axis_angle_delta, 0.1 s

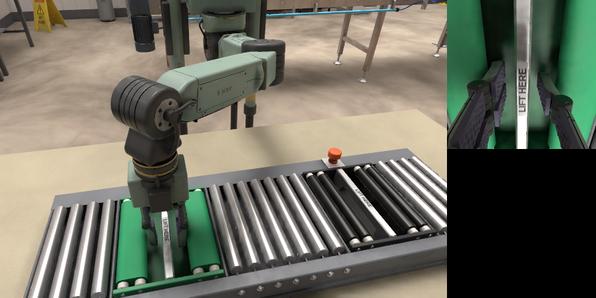R 843 -232 873, 0 0 -100, 0 -100 0, 35. Base. Camera 1212 -212 1307, -79 17 -58, 21 98 1

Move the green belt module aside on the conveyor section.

gripper: 0.0
base: 0.0 0.0 0.0
